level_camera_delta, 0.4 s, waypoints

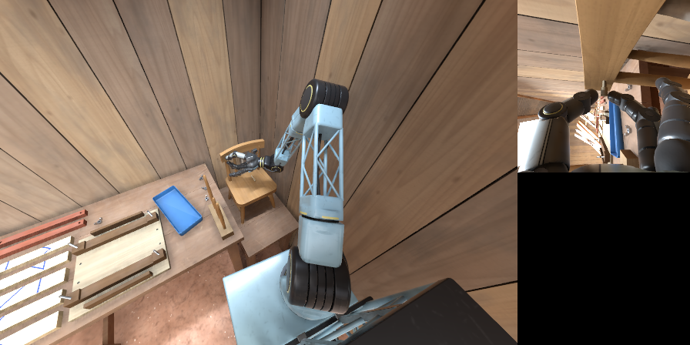R -171 692 738, -98 9 17, 10 99 6, 15, tips 0 -22 175, 30 96 175, 0 17 177, -30 96 176. Camera 1161, 0 73 68, 100 0 0

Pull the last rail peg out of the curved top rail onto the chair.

R499500502500500500504t500500500i500527483m500503501r500527482
